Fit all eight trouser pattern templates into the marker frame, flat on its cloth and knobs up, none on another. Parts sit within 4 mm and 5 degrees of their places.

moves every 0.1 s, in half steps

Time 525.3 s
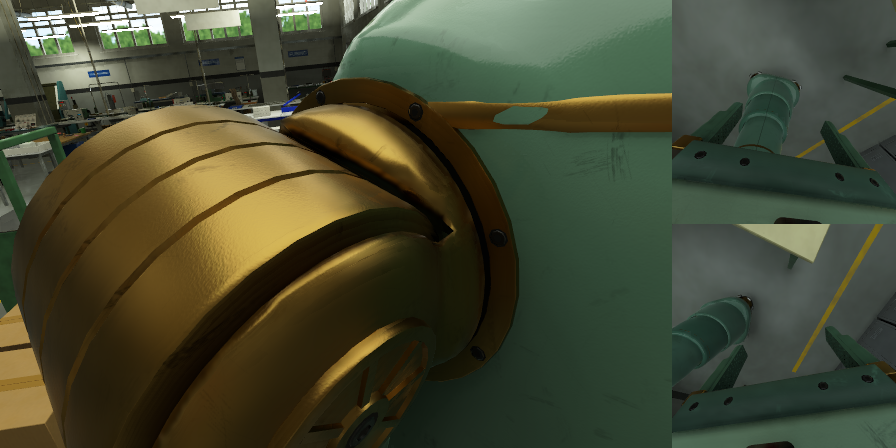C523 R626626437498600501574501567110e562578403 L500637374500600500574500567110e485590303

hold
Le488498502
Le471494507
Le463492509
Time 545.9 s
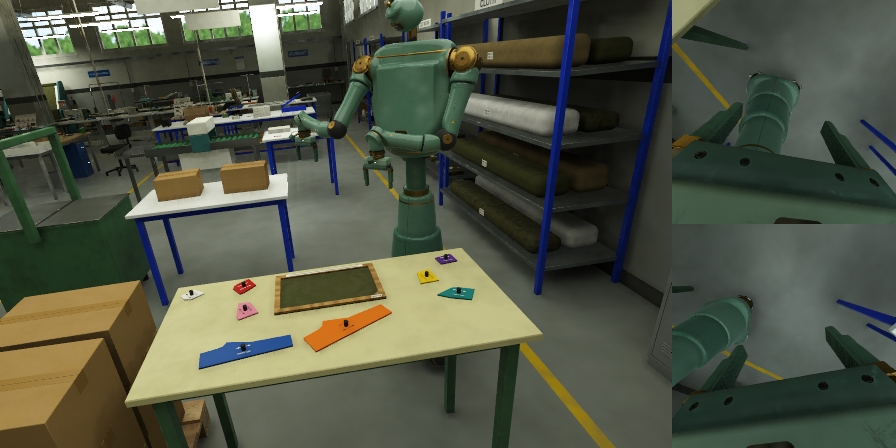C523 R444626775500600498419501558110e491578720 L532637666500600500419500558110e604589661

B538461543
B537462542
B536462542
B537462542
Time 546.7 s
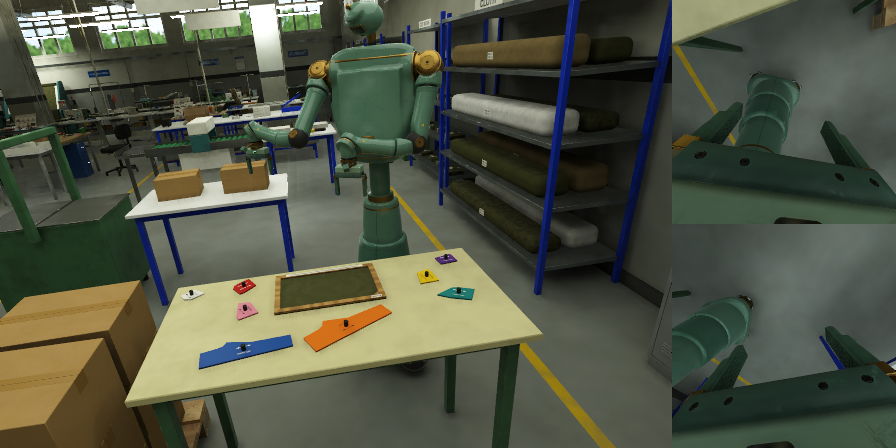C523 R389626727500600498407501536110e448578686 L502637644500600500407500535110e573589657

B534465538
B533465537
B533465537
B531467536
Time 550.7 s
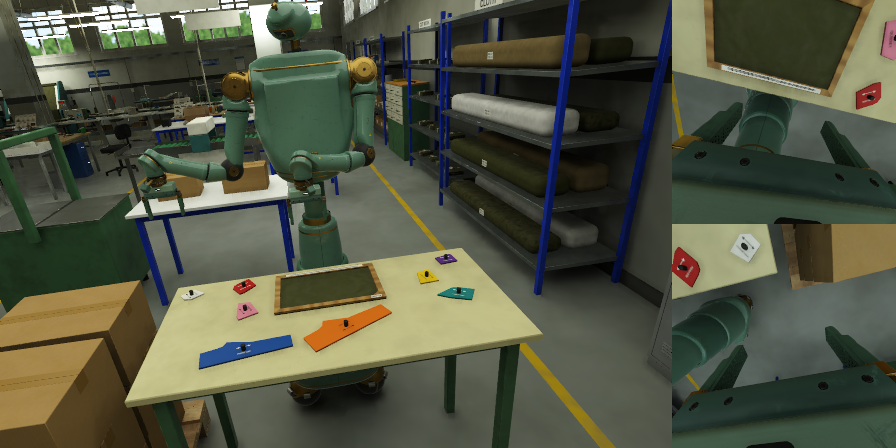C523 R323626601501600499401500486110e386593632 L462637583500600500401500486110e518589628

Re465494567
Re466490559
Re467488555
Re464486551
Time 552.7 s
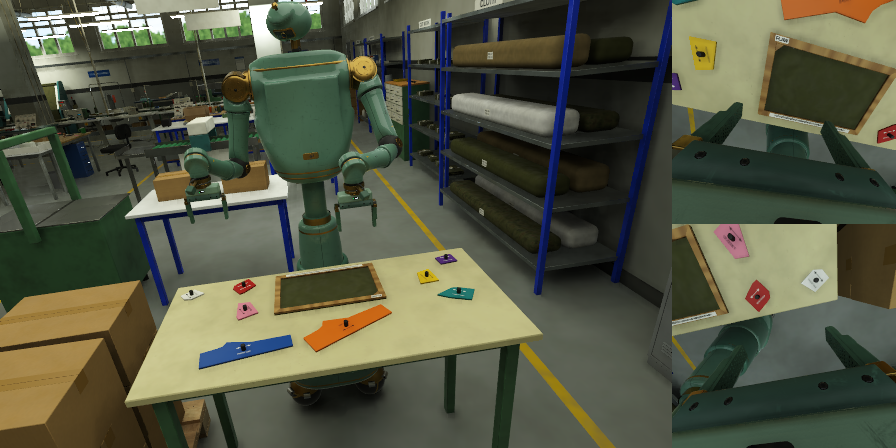C523 R375625576500600499401500486110e391594643 L508637558500600500401500486110e544582620

R580498460e527504467 L572500457
R582498457e532502464 L572498457
R582498459e538502463 L570498459
R583500461 L572498459
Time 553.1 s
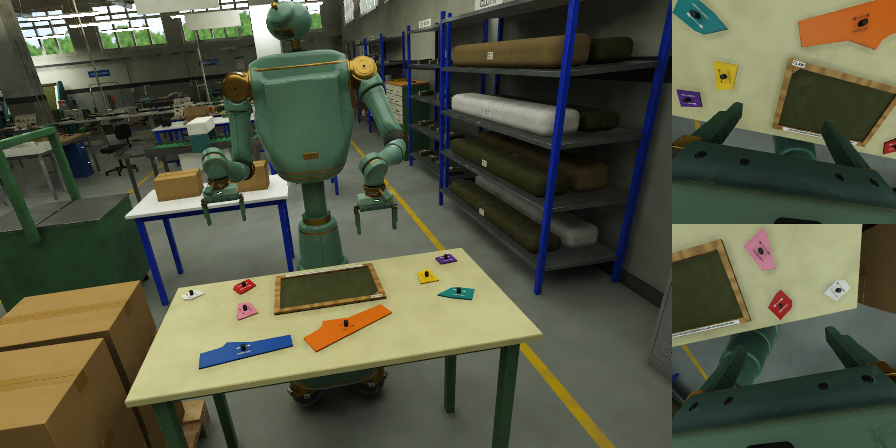C523 R394624567500600499401500486110e398595635 L524637548500600500401500486110e550578616

R575500465 L568498462498498500500
R567498468 L561496467
R558498474498498500500 L552498473
R547500480 L541498477
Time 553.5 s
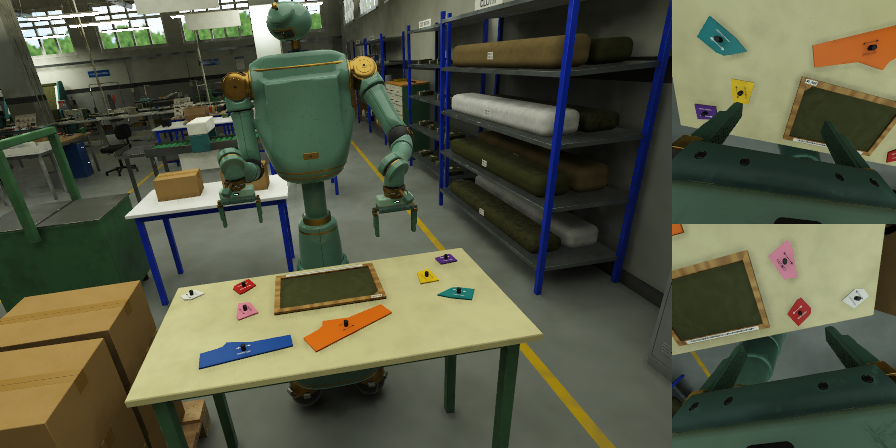C523 R409625560500600499401500486110e408594628 L538636541500600500401500485110e552573612

R534500484 L527500483
R523498490 L516500489
R511498496 L509500494
hold
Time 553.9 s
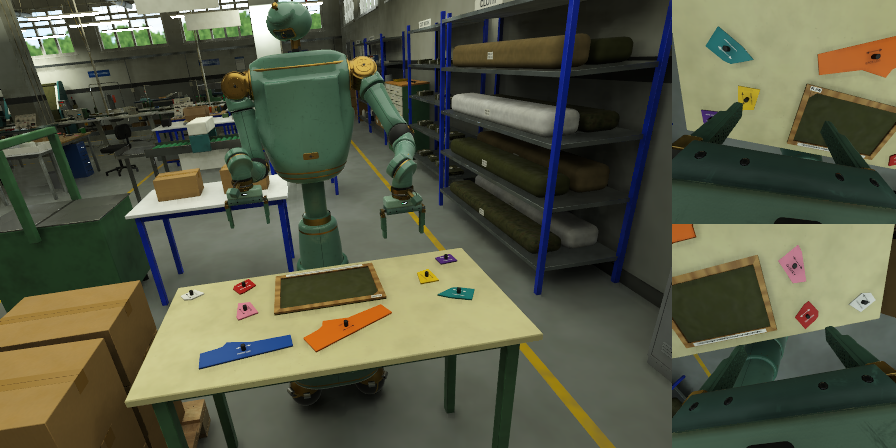C523 R414624557500600498401500486110e413593626 L542637538500600500401500485110e553571610

hold
hold
Re486500498
Re467502496
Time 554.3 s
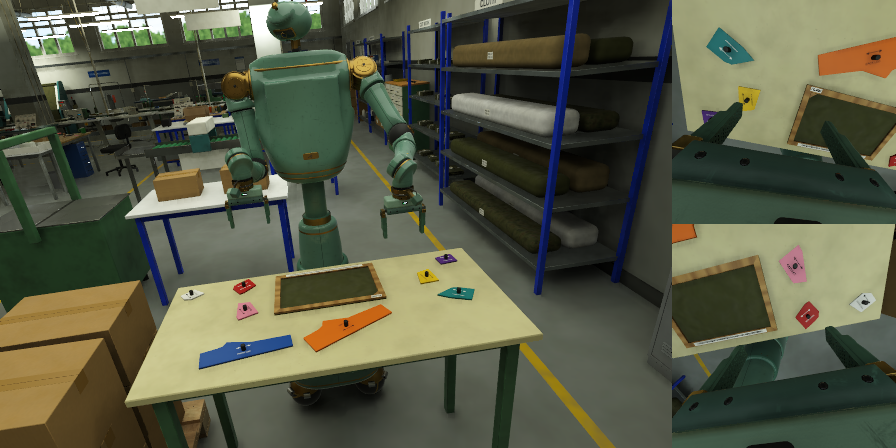C523 R415624557500600498401500486110e412593626 L543637538500600499401500485110e553571610

R498500500e461502495
Re473500497
hold
hold
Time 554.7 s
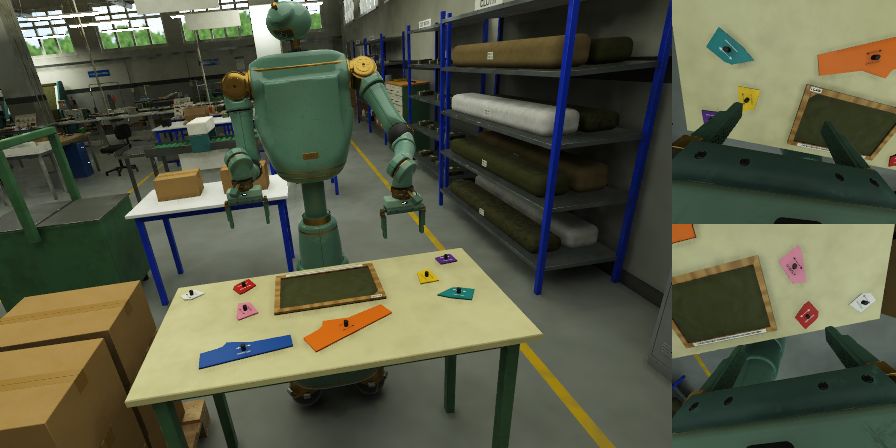C523 R414625557500600498401500486110e406593626 L542637538500600499401500485110e553571610

hold
B502500500
B507500500
B514500500
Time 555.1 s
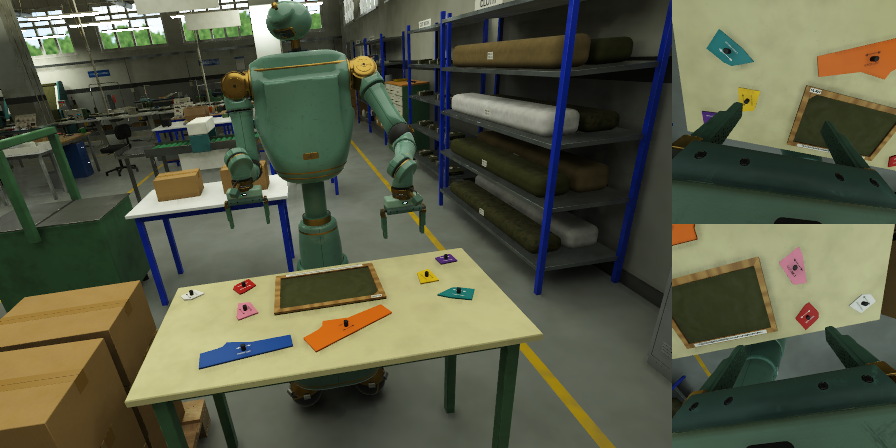C523 R415624556500600498401500486110e407593624 L543636536500600499401500485110e553571608

B519500500
B521500500
B522500500
B520500500
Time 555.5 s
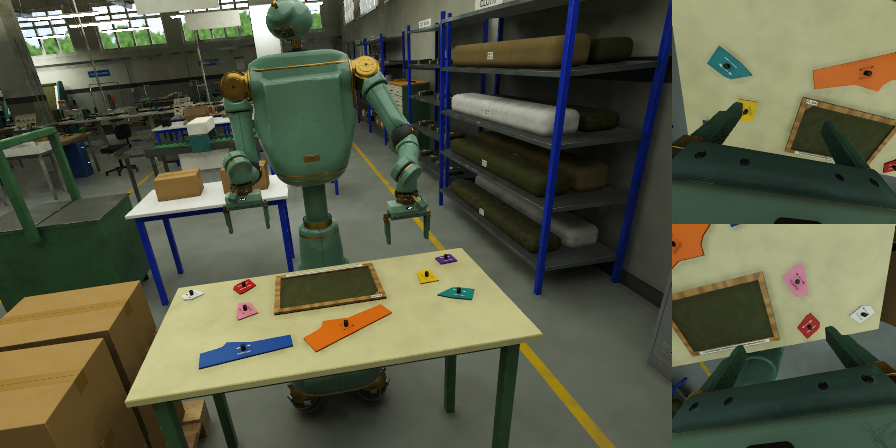C523 R416625545500600498401500486110e408593615 L544637526500600500401500485110e554571599

B517500500
B510500500
hold
hold
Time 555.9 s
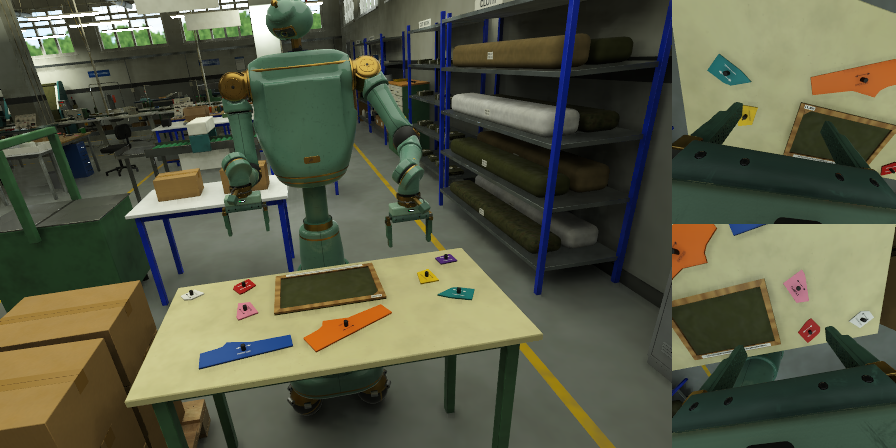C523 R417625542500600498401500486110e408593611 L545637523500600500401500485110e555571595

hold
R498500500
R491502497498500502500
R481504497497498507500
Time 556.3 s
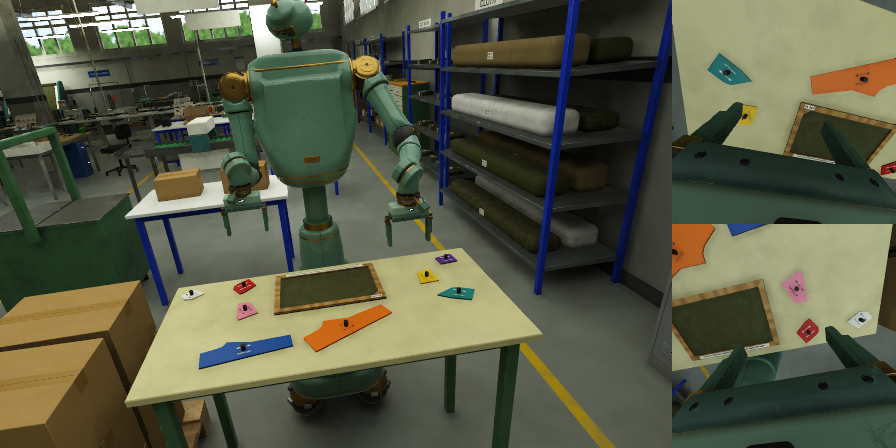C523 R415625542499600497401499485110e409593611 L545637523500600499401500485110e555571595

R471504499498498513500e487502504
R460506501497496517500e479502506
R447506497493494519500e478502512
R436506493492494524500e478502514
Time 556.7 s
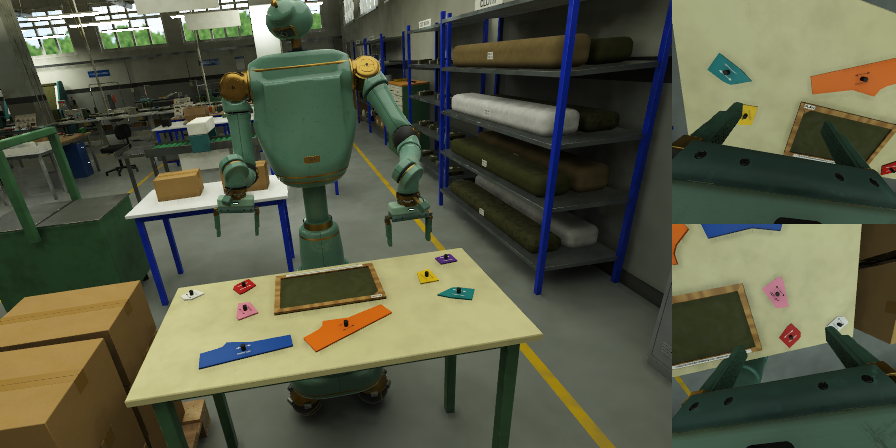C523 R405626541486599493403485482110e405594613 L545637523500600499401500485110e555571595

R428504492491492528500e474502517
R419500490487490533500e469502520
R415494488486488537500e467500520
R408486484485486539500e463498521
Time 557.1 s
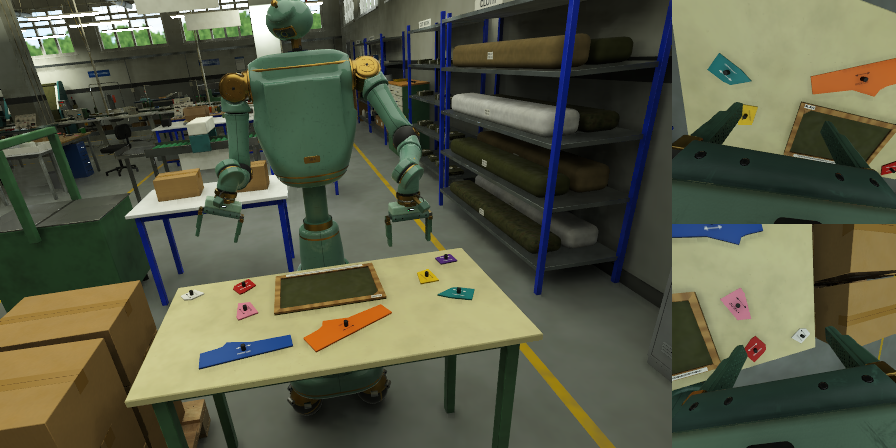C523 R387626538463591482412459477110e398594616 L545637523500600499401500485110e555571595

R407478480485482541500e459496523
R408470475483478544500e456496526
R412462471480474546500e452494529
R419454467480472548500e451490531
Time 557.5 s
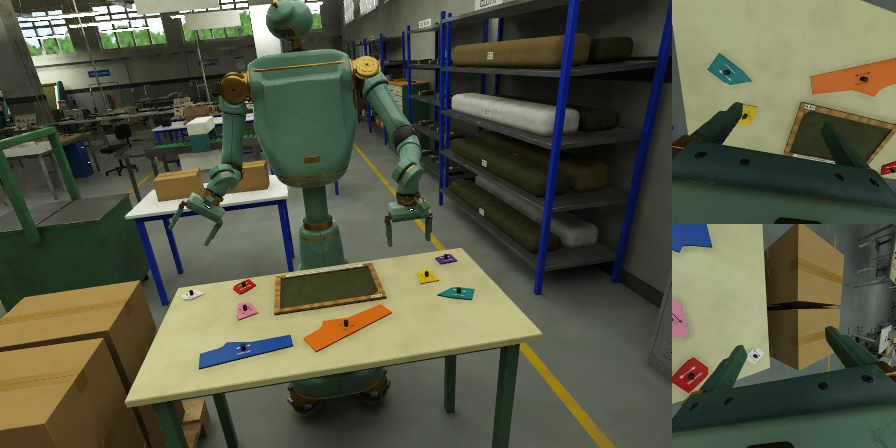C523 R368618532440571463435430471110e388593622 L545637523500600499401500485110e555571595

R433444463478468549500e448486529
R446438459478462547500e447484532
R464436456480456546500e445480532
R482434454480450546500e443476532
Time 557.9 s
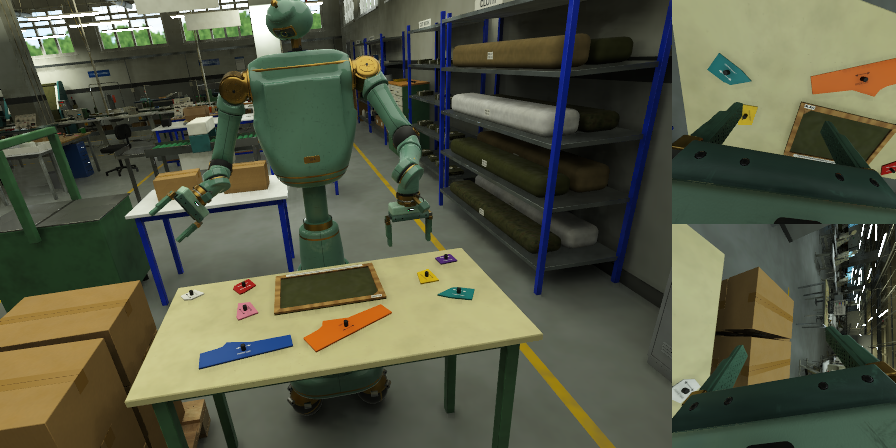C523 R358605522436540435473408470110e377589628 L545637523500600499401500485110e555571595

R504436455481444544500e443472532
R523438459486440545500e444470528
R536436463489438553500e447468523
R545432466493436564500e450468519
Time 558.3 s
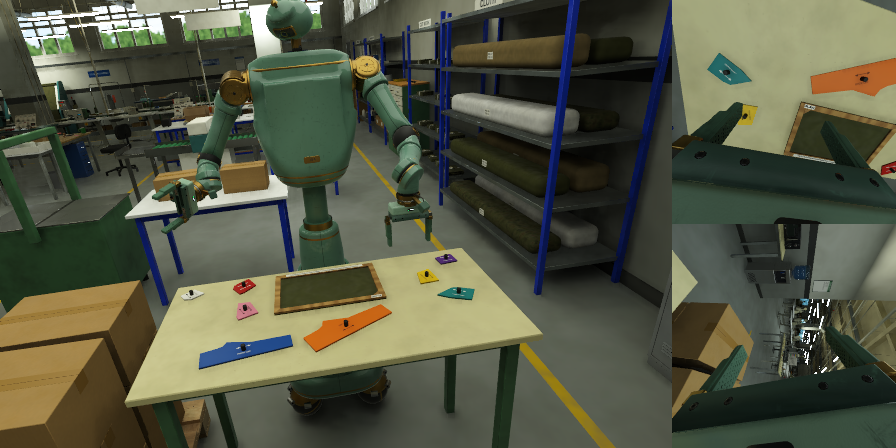C523 R363591514462513408521405478110e365583633 L544637523500600499401500485110e555571595

R550430471495436578500e456468514
R553430481495438590500e461470511
R557436490493442597500e467472508
R563450501491444601500e469474507
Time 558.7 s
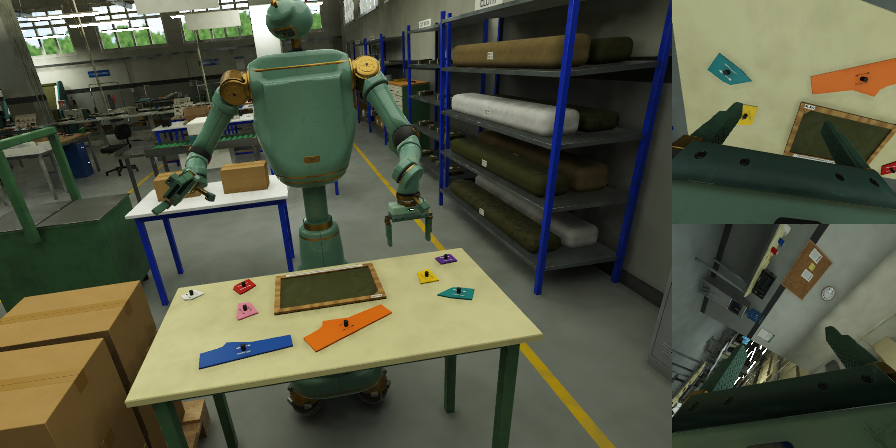C523 R376577510504497400581442505110e356576635 L545637523500600499401500485110e555571595

R565466513488444606500e470474505
R563480524486442604500e472474505
R559500534485444602500e476474502
R550512544483442600500e476474502
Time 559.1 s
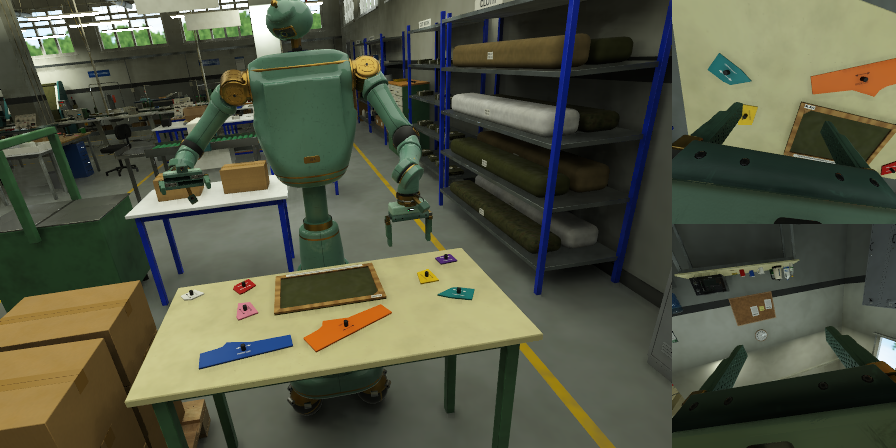C523 R389576517545507411587517546110e349570636 L545637523500600499401500485110e555571595

R539524550482440596500e476472500
R526534556484440592500e475472498
R511542561483440590500e477470498
R495546562485438586500e477470496
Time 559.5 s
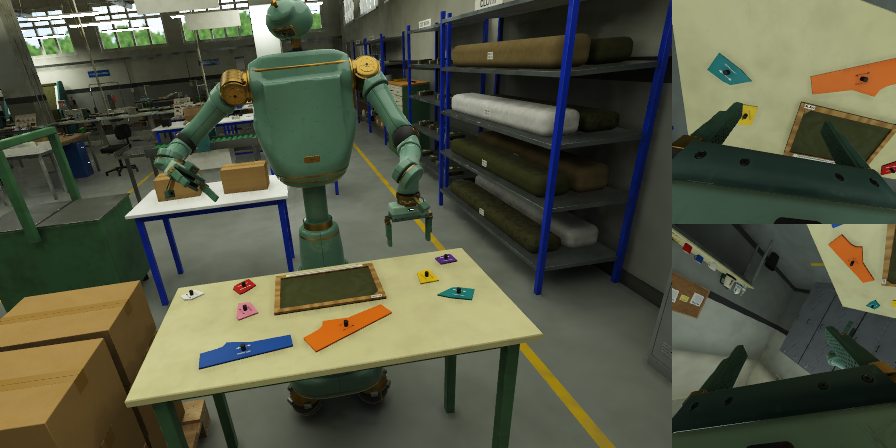C523 R393584529566537434529568567110e344564636 L545637523500600499401500485110e555571595

R480546562488438581500e477470494
R466546563489438577500e479470494
R454542561490438573500e481470493
R445536558493438566500e480472491
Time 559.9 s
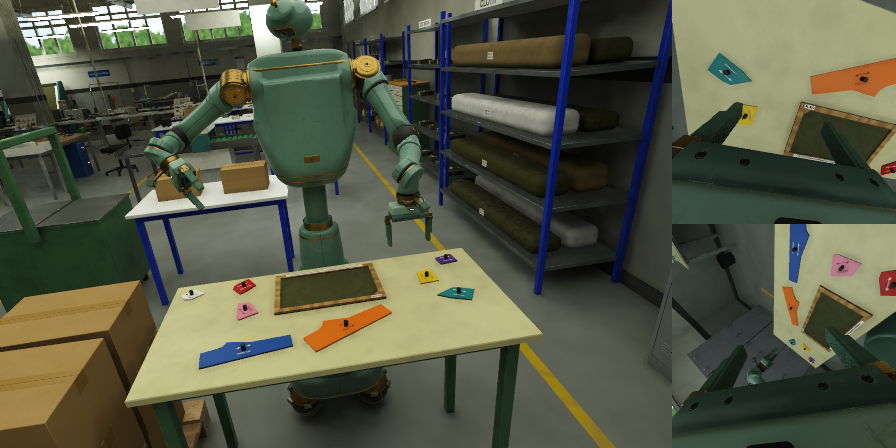C523 R384594543560569460458570557110e340558636 L544637523500600499401500485110e555571595

R436528554497440563500e482474489
R431520549500444559500e484474489
R430512543503448552500e486474490
R430508539504450548500e486476490
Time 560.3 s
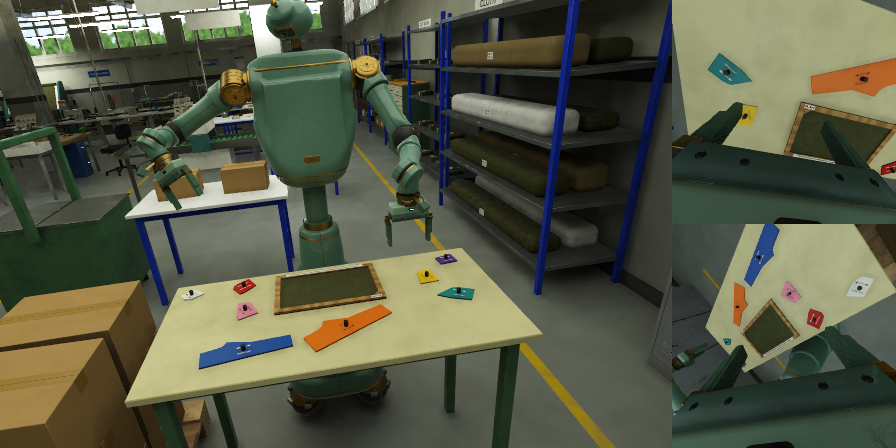C523 R368598552538590480415543530110e337553634 L545637523500600499401500485110e555571595

R433502534506454544500e488478490
R436496527507458539500e489480494
R441492522506464533500e490480492
R449492519507470529500e493484493
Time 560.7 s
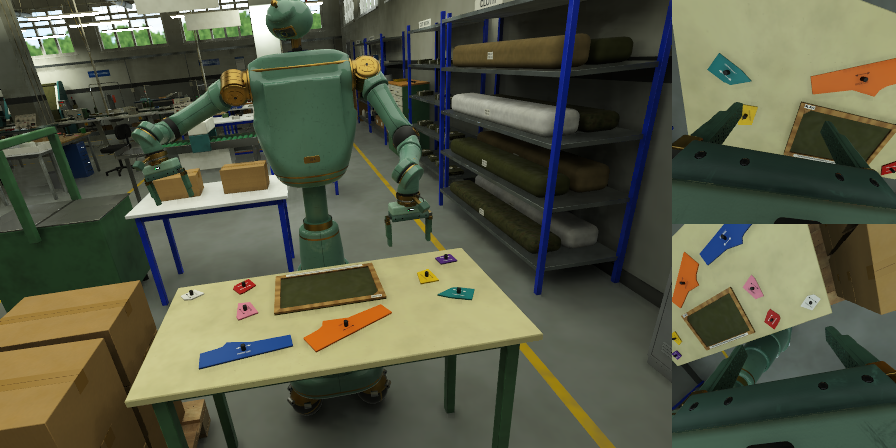C523 R355597558516598492401516503110e335549633 L544637523500600499401500485110e555571595

R456490516506474525500e495488493
R463488510506478521500e495488493
R469490509505482517500e495490495
R479492506504488511500e497494496
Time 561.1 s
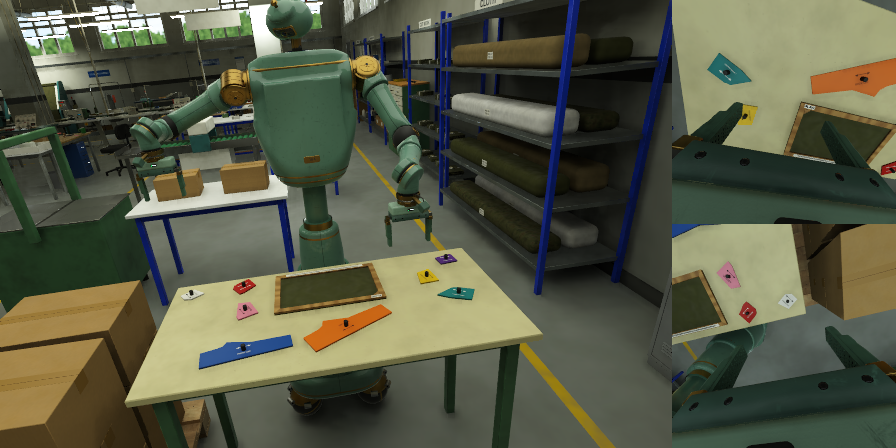C523 R347595560502600497401502488110e334547632 L544637523500600499401500485110e555571595

R489496504503494506500
hold
hold
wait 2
R500502500
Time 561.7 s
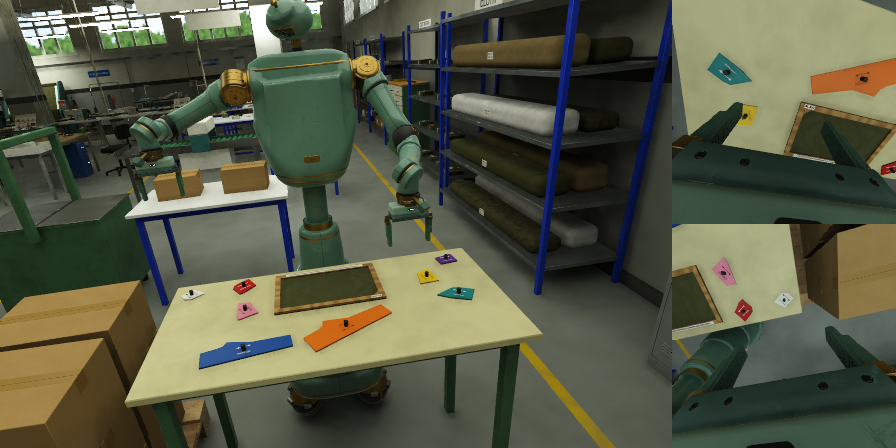C523 R346594560501600498401501486110e334546632 L544637523500600499401500485110e555571595

R500506500e494494499 L500498500e504508501
R500510502e492494499 Le504514501
R500512502500498500500e494500501 Le504514501
R500516500e496506501 Le506514501
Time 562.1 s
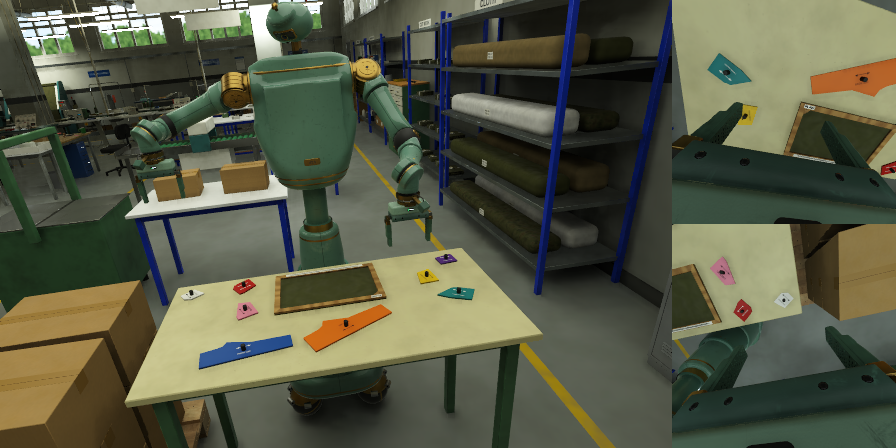C523 R346597560501600498401501485110e332546632 L544636523500600499401500485110e555573595

R500520500e496510499 Le506516501
R500522502e498514500 Le506520501
R500522502e498518500 Le506522499
R500526500e498520498 Le508524499
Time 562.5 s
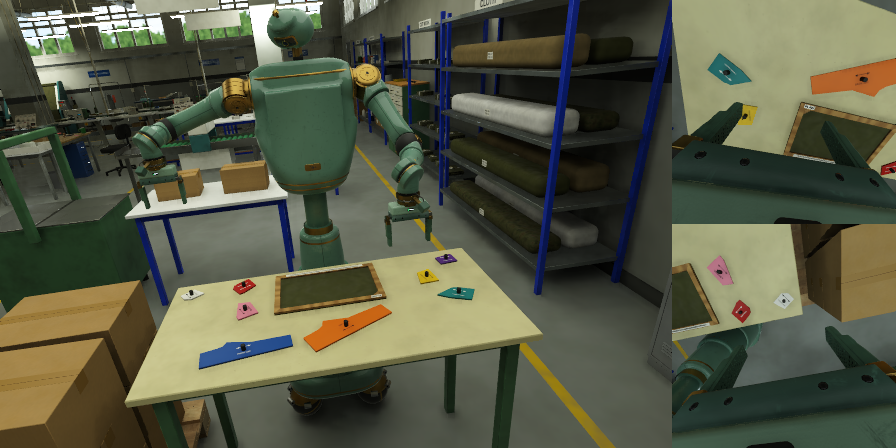C523 R346602560501600498401501485110e332549632 L545636523500600499401500485110e557578595

R500528500e498524498 Le508526499
R500532500e498526500 L500498502e508526499
R500534500e498528500 Le510528496
R500536502e498532500 Le509530494
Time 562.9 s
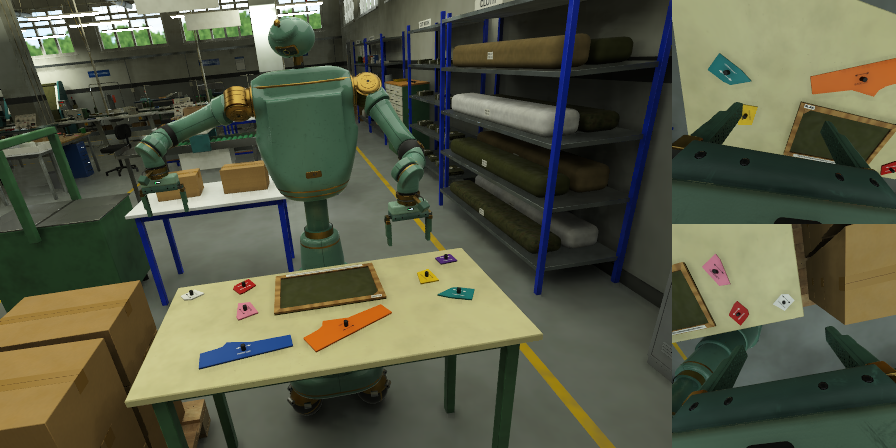C523 R346610560501600498401501485110e331554632 L545636523500600499401500485110e559583595

R500538502e498536500 Le509532494
R500538500e500536498 Le509530492
R500540500e500536498 Le509528492
R500542500e500536500 Le509528492
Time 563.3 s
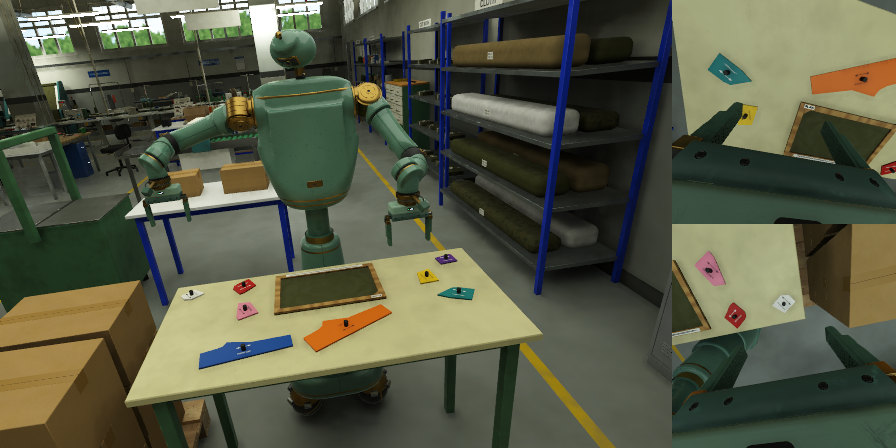C523 R346619560501600499401501485110e331562632 L544636523500600499401500485110e561590594

R500542500e500538500 Le508526490
R500544502e500538500 Le510524490
R500546502e500538500 Le510524490
R500540500e500536500 Le510524490
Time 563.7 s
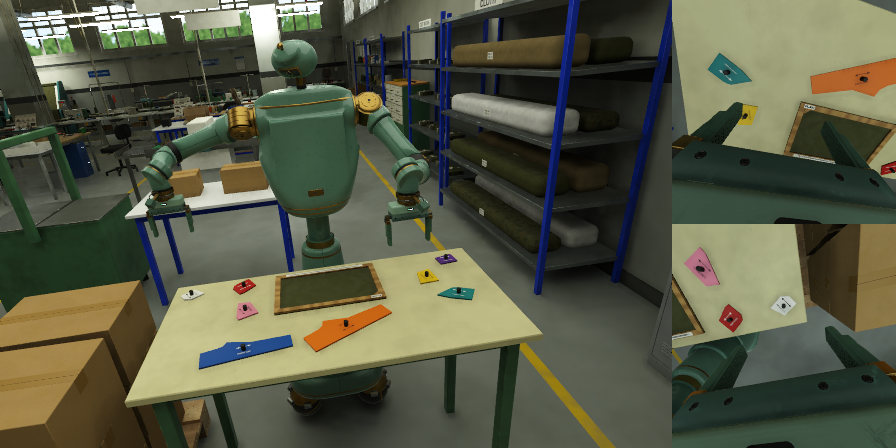C523 R346629560501600499401501485110e331571632 L544636523500600499401500485110e563596592

R500538500e500536498 Le512522488
R502538500e500538500 Le514520487
R500538500e500538500 Le516518487
R500540502e500540500 L500500500e518516487
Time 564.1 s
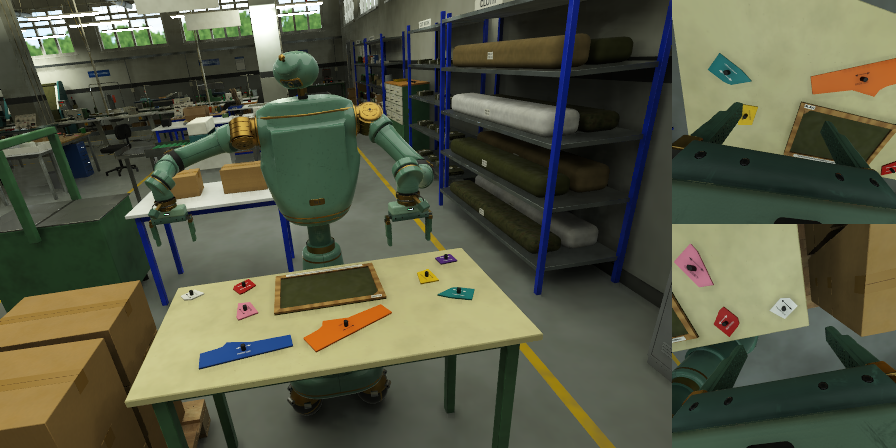C523 R346638560501600498401501485110e331579631 L545636523500600499401500485110e567601590

R500540502e502540500 Le518514487
R500540500e502540500 Le518512487
R500538500e502538498 Le518512487
R500538500e500538500 Le518510487
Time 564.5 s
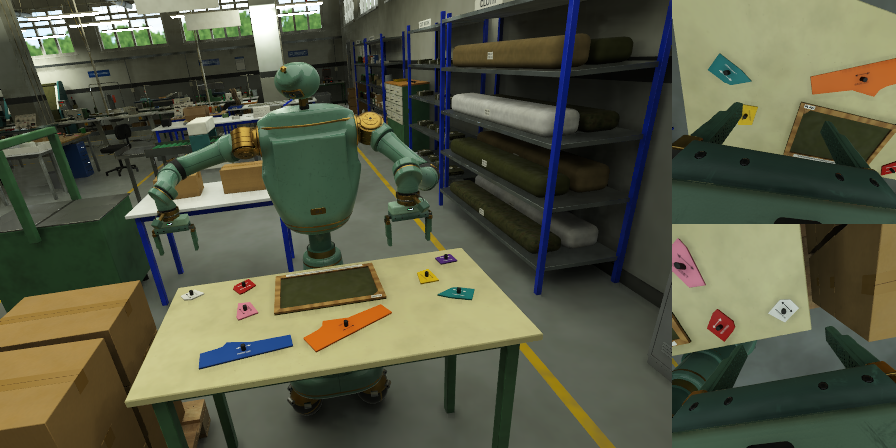C523 R346647560501600498401501485110e331588631 L544636523500600499401500485110e571604587

R500540502e502540500 Le520510486
R500538502e502540500 Le518510487
R500536500e502540500 Le518508487
R500534500e502540500 Le518508487
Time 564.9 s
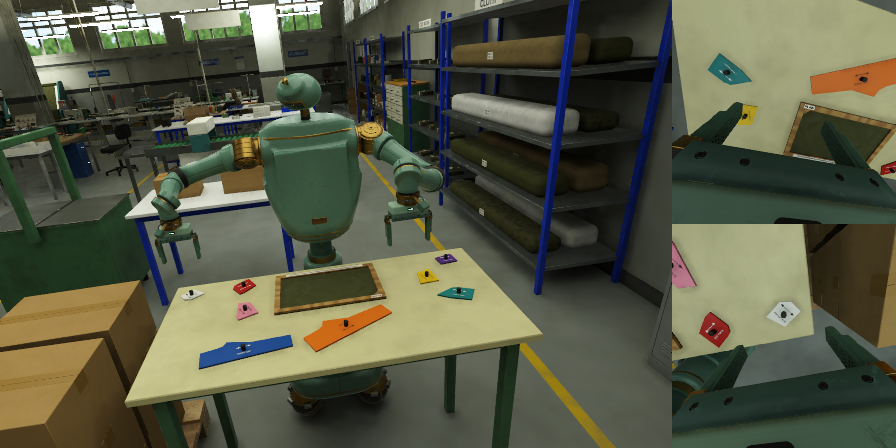C523 R346655560501600498401501485110e332596632 L544636523500600499401500485110e575606584

R500532502e502538500 Le516508489
R500530500e502532500 Le512506490
R500528500e502526498 L500500502e511504492
R500524502e500522500 L500502502e509504494
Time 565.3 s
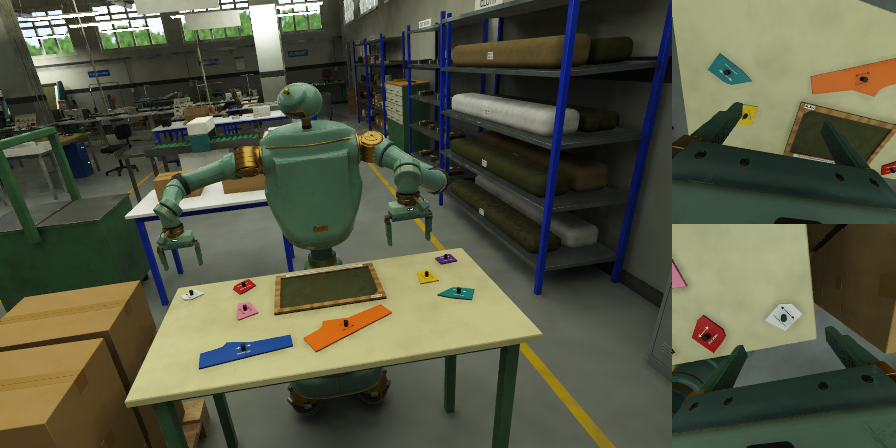C523 R346662560501600498401501485110e332604632 L545636523500600499401500485110e578608582

R500520502e500520500 Le507504493
R500520500e500518498 Le507502495
R500516500e500512500
R500512500e500510500
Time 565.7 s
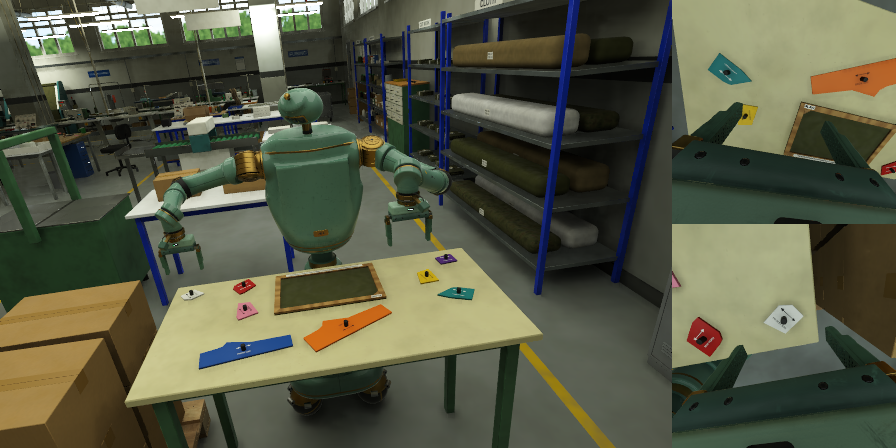C523 R346665560501600498401501485110e332607632 L544636523500600499401500485110e580608581

R500510502e500508502
R500508502e500504500 L500502500
Re500502500
hold
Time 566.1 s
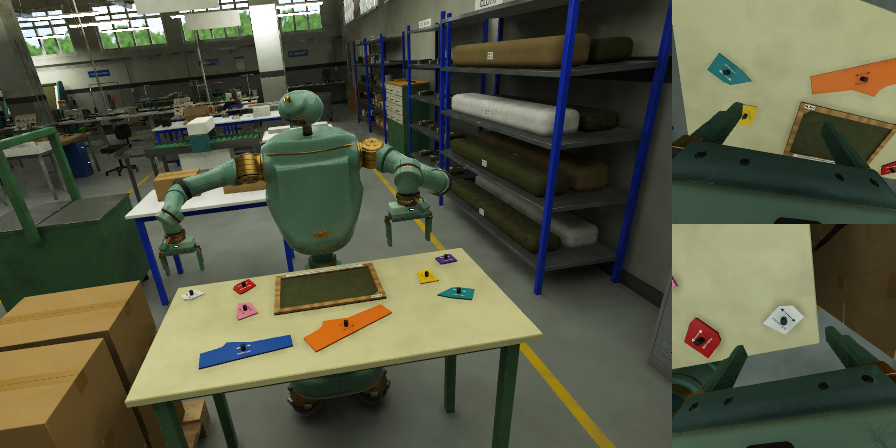C523 R346667560501600498401501485110e332609632 L544637523500600499401500485110e580608580

hold
hold
R498506500500502500486
R498514500500504500460e504514499
R500526500500506500460e508530501
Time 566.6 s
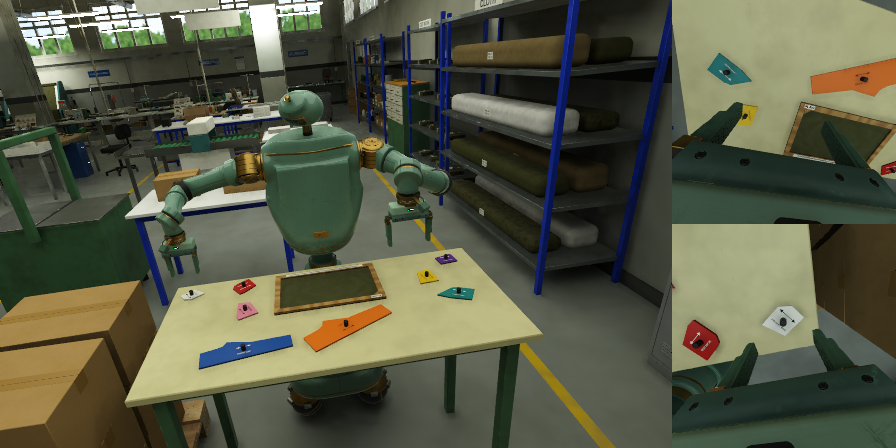C523 R346669560501600499401501487069e333610632 L544637523500600499401500485110e580608581

R502536500500510500464e513540502
R500542500500512500500
R500548500500512500494
R500550498498512500500
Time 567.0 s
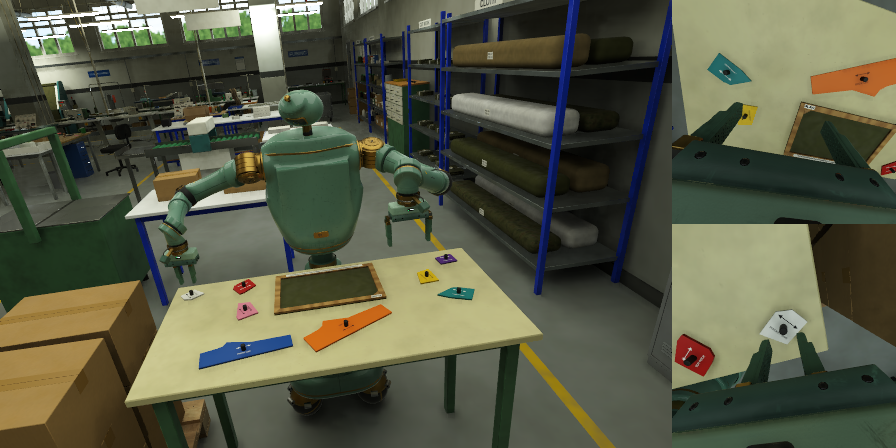C523 R346679560501600499400501496036e334616631 L544637523500600499401500485110e580608581

R500548498498512500500
R500544498500510500500
R498540500500510500500
R500530500498508500500
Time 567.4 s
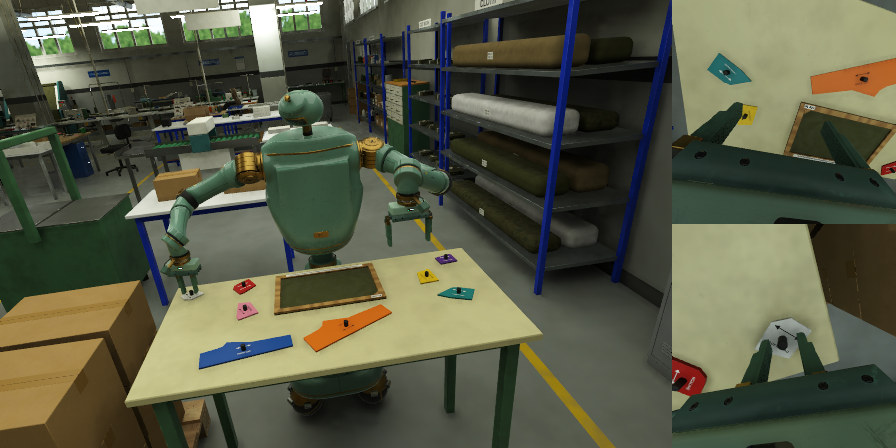C523 R346689560501600499400501504036e336619630 L544637523500600499401500485110e580608581

R502518500498504500500
hold
hold
hold
R502502502500500500486
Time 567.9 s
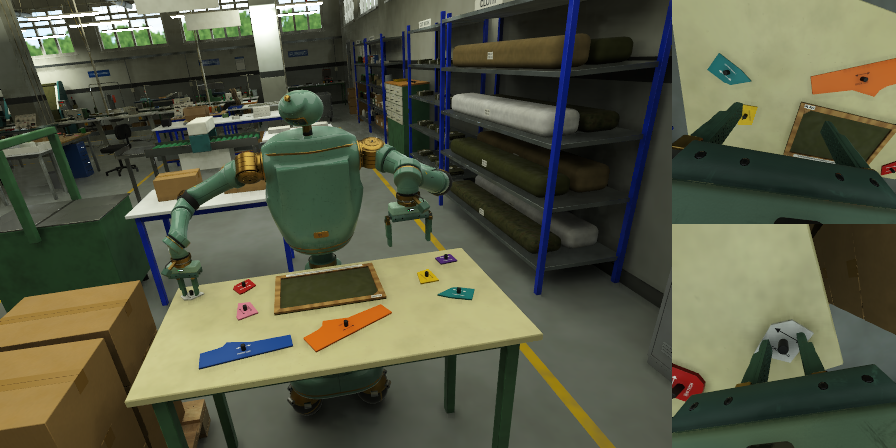C523 R346690560500600498400500505036e336621630 L544637523500600499401500485110e580608581

R504504501500502500464
R502504502
R500502500500500500503
hold
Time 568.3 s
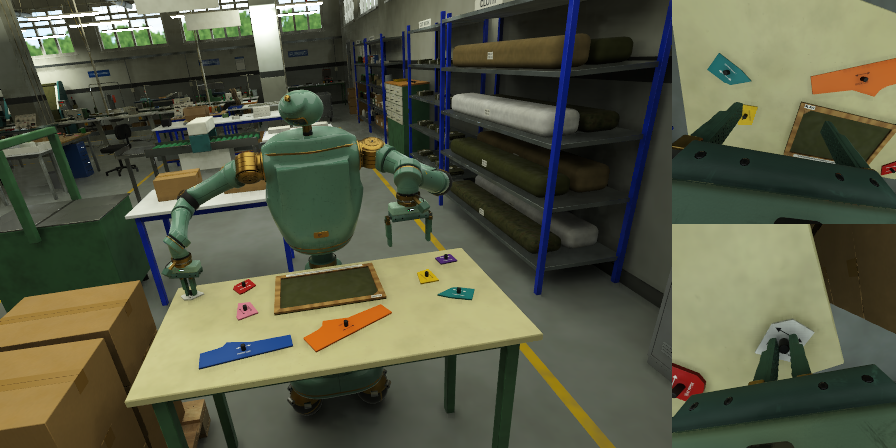C523 R346690560500600498400500505016e336620630 L544637523500600499401500485110e580608581

hold
hold
hold
R500500500500500500484
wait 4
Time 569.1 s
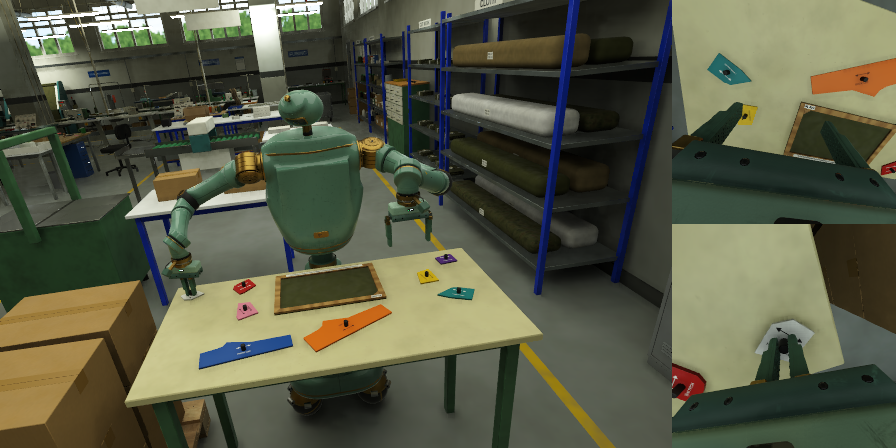C523 R346690560500600498400500505013e336620630 L544637523500600499401500485110e580608581

hold
R500494500 L503500504
R500486500 L503502506500498500492
R500474500 L508504511500496500500e514492512
R502468500 L513506516500494500491e519490517
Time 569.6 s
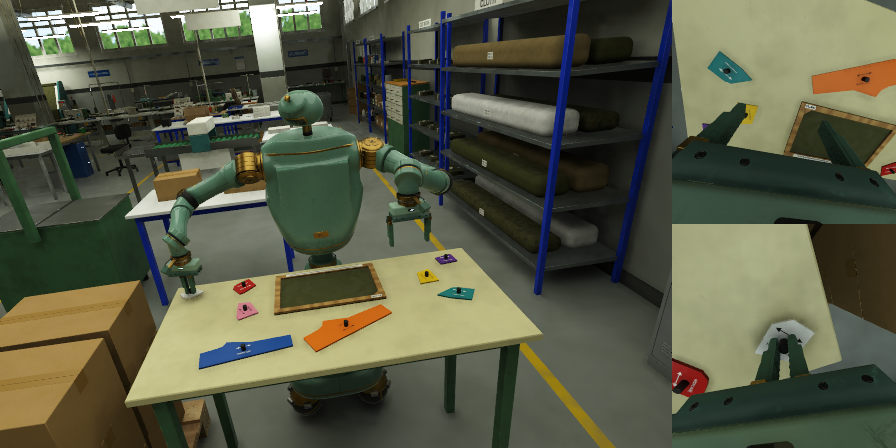C523 R346687560500600498400500505013e335619630 L545637524500600499401500484102e582608582

R510474498500498500500 L516510522500492500500e522494523
R515482495500496500500 L521514525500490500489e528494530
R525490490500496500500 L526518530500488500500
R534496486500494500500 L529520538500486500489
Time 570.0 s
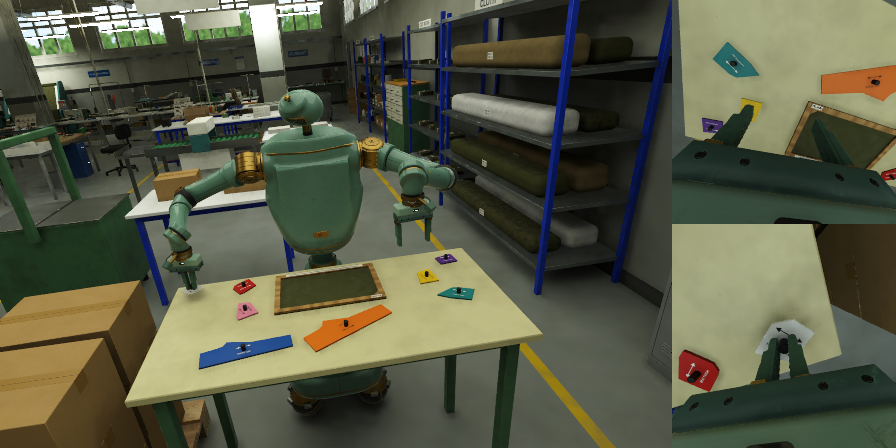C523 R349683558500600498400500503013e334617629 L550640530501600499403500476082e587607588

R546500482500492500500 L532522543500484502500
R553500479500490498500 L537526548500482502489
R565500475500490498500 L539528550500480500500
R572500473500488498500e492474430 L540528552502480500489
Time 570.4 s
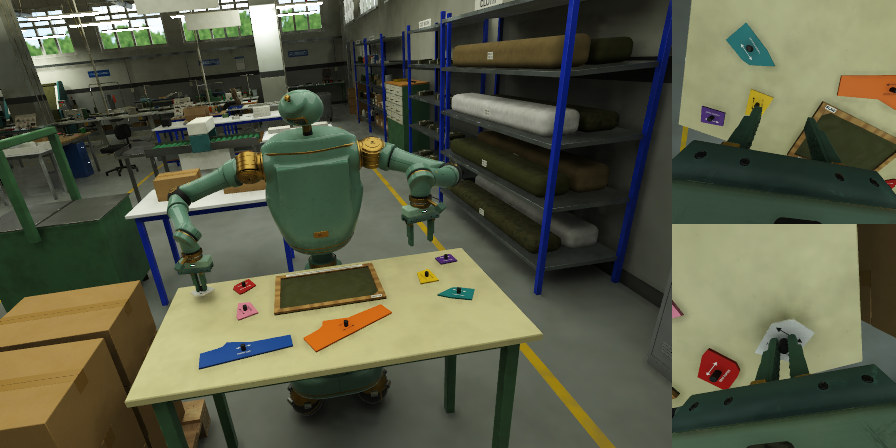C523 R361683554500600499400500496013e332612618 L558646540500600499407500463060e594609600

R575498475500486498500e498484431 L537528550502482500500
R575496477500488498500e511524449 L534526545500482500492
R579496478498488498500e529566458 L535526547500482500500
R589498476498484498500e541582456 L535526551500482500496
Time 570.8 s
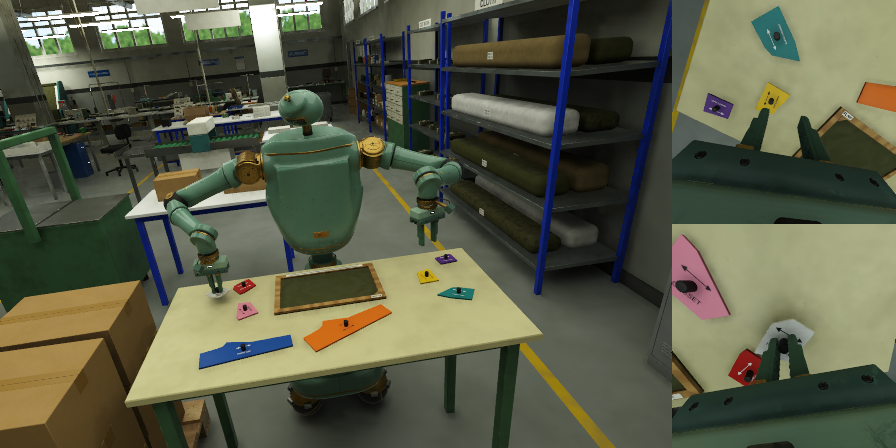C523 R378683549501600499401500487013e335617606 L565652551500600499413500451041e600608614

R593498474500484500500e550580447 L538526552500480500500
R593498474500484500500e555570442 L540526552502480500500
R591498476498484498500e557560441 L539528550502480500500
R592500480498484498500e561552443 L537528550500480500500
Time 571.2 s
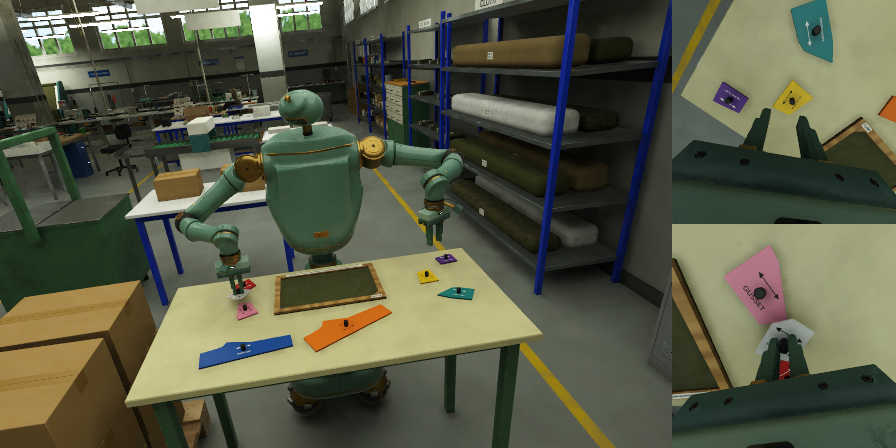C523 R399683543501600498403500474013e346633593 L574659562501600500422501438037e604602628

R592500482500484500500e565544442 L538528552500482502500
R593498484500484500500e567536442 L538530554500480502500
R591496488500484498500e566528448 L538528552500480500500
R590496492500484498500e567522452 L537524548500482500500
